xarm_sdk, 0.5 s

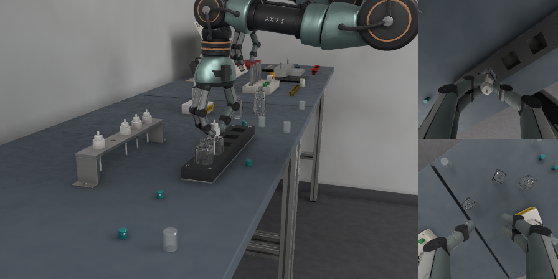R 557 -331 1013, 0 0 -100, 31 95 0, 45, tips 0 -32 145, 12 30 146, -12 30 147. L 404 215 931, 0 0 -100, -50 -87 0, 12, tips 0 15 145, 12 -13 146, -12 -14 147. Base. Camera 20 1018 1164, 43 -86 -28, -90 -44 0
right.set_servo_cartesian([556.8, -331.0, 1012.6, -179.8, 0.0, 162.1])
right.set_gripper_position(301)
right.move_thumb(0.0, -31.5, 145.3)
right.move_index(11.5, 30.2, 146.4)
right.move_middle(-11.5, 30.3, 146.6)
left.set_servo_cartesian([403.8, 214.9, 930.7, -180.0, -0.2, -29.8])
left.set_gripper_position(82)
left.move_thumb(0.0, 15.4, 144.6)
left.move_index(11.5, -13.4, 146.3)
left.move_middle(-11.5, -14.3, 146.7)
base.move(0.0, 0.0, 0.0)

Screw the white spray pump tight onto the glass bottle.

right.set_servo_cartesian([556.7, -331.0, 1012.6, -179.8, 0.0, 162.1])
right.set_gripper_position(303)
right.move_thumb(0.0, -31.8, 145.2)
right.move_index(11.5, 29.5, 146.3)
right.move_middle(-11.5, 30.4, 146.5)
left.set_servo_cartesian([402.5, 216.7, 930.3, -180.0, 0.0, -96.8])
left.set_gripper_position(4)
left.move_thumb(0.0, -1.3, 136.8)
left.move_index(11.5, 0.0, 140.9)
left.move_middle(-11.5, 0.4, 141.3)
